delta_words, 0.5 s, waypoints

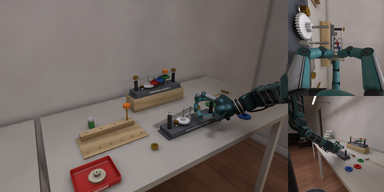R 203 348 727, -82 0 57, 29 -86 41, 13, tips 0 -14 135, 11 7 135, -15 9 136. Base. Camera 1257, -1 40 92, 100 3 0

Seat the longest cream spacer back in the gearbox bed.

R down 6 close 13t500501500i498499498m505497497 B500500500
